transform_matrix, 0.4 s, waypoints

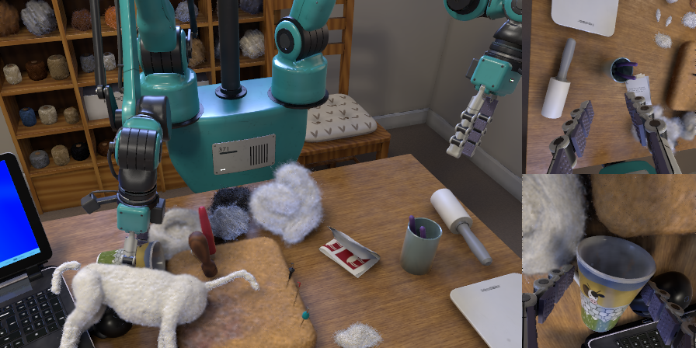R 469 -320 41, 0 -17 -99, 95 -32 5, 91. L 550 302 240, 13 -33 -93, 35 -87 36, 46. Camera 1139 -282 704, -77 25 -58, 30 95 0
right matrix: 0.321 0.947 -0.003 0.469 0.934 -0.317 -0.166 -0.320 -0.158 0.051 -0.986 0.041; gripper: 0.091
left matrix: 0.927 0.351 0.134 0.550 0.375 -0.866 -0.331 0.302 0.000 0.357 -0.934 0.240; gripper: 0.046

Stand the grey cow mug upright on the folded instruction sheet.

right matrix: 0.321 0.947 -0.003 0.469 0.934 -0.317 -0.165 -0.320 -0.157 0.051 -0.986 0.042; gripper: 0.051
left matrix: 0.927 0.351 0.133 0.551 0.375 -0.866 -0.330 0.302 0.000 0.356 -0.934 0.240
